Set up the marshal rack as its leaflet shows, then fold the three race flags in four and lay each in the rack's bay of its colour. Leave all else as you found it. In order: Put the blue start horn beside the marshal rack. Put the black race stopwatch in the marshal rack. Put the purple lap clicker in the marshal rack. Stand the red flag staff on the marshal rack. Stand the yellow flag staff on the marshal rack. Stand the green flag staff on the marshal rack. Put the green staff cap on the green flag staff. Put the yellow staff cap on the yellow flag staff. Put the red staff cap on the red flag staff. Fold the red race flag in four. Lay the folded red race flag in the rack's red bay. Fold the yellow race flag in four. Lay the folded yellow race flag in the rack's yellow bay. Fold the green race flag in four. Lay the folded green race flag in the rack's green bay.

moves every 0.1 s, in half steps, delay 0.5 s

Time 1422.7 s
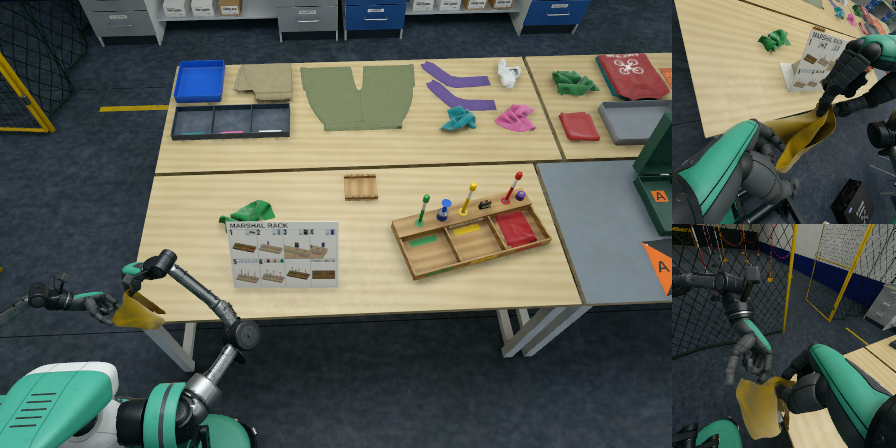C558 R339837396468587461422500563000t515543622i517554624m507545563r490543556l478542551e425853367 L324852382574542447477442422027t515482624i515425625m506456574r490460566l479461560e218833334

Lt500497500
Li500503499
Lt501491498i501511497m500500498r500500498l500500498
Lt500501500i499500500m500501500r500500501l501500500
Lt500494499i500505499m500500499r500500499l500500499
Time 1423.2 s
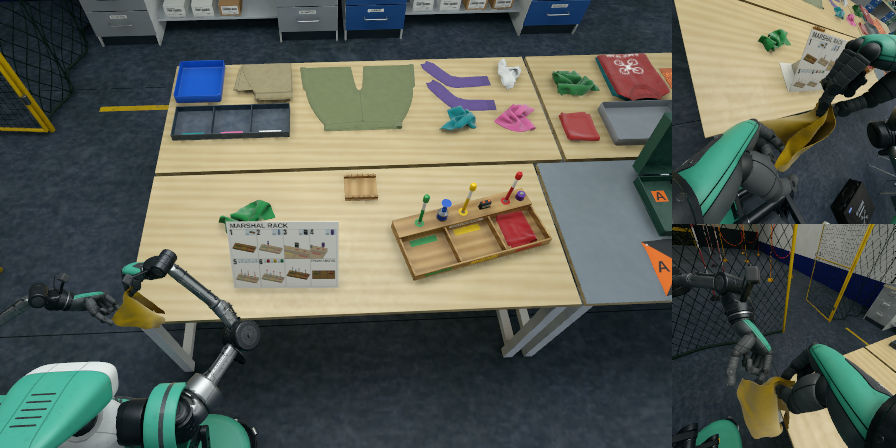C558 R338837396468587461422500563000t515543622i517554624m507545563r490543556l478542551e425853367 L324852382574542447477442422020t515478624i516430625m506456574r490460566l479461560e218833334

Lt499502501i499496501m500500501r500500501l500500501
Lt500498501i500502501
Lt500498501
Lt500496500
Lt501491498i501508498
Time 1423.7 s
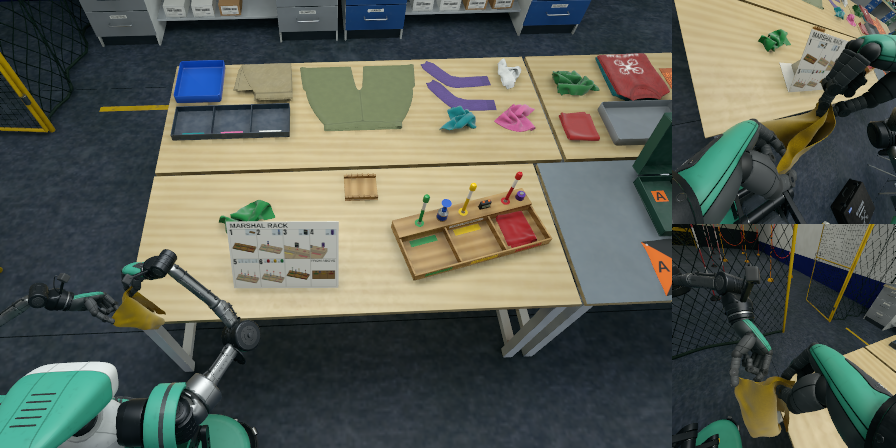C558 R338837396468587461422500563000t515543622i517554624m507545563r490543556l478542551e425853367 L324852382574542447477442422009t516471623i516438624m506456573r490460565l479461559e218833334

Lt502481494i503518493m500500497r500500497l500500498
Lt499497500i500504500m500500501r500500501l501500500
Lt499502502m500500501r500500501l500500501
Lt500496499i500504499m500500501r500500501l500500501
Lt503478491i504520490m500500497r500500497l500500498
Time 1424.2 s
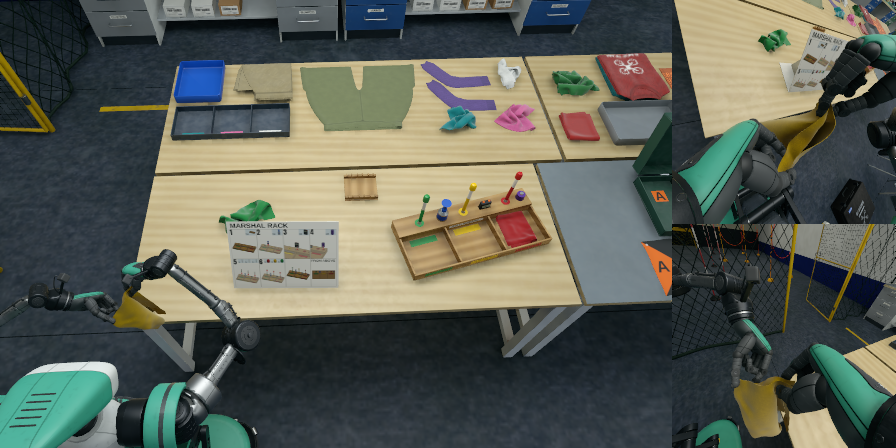C558 R338837396468587461422500563000t515543622i517554624m507545563r490543556l478542551e425853367 L324852382574542447477442422007t515469624i516438625m506456574r490460566l479461559e218833334

Lt505466482i507532481
Lm500500497r500500497l501500497
Li506530483m500500497r500500497l501499497
Lm500500497
Li506530482m500500497r500500497l500500498
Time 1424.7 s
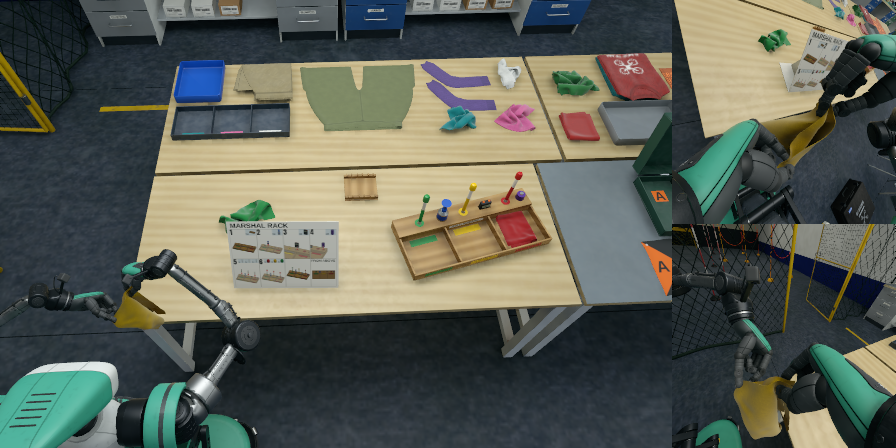C558 R338837396468587461422500563000t515543622i517554624m507545563r490543556l478542551e425853367 L324852382574542447477442422000t515461623i517446624m506456574r490460566l479461560e218833334

Lt504467483i506531482m500500497r500500497l500500498
R504502498500506498500 L498496504506500504500m500500497l500500498
R508506500500518498500 L495492512515498511500m500500497r500499497l500499498
R512510501502526498500 L495490516521496517500t504466482i506531481m500500497l500499498
R514510499502530498500 L495490514523494519500m500500497
R512510499502530496500 L493490514523494517500i507532481m500499498r500499499l500499499
R512510499500530496500 L491490514523496517500
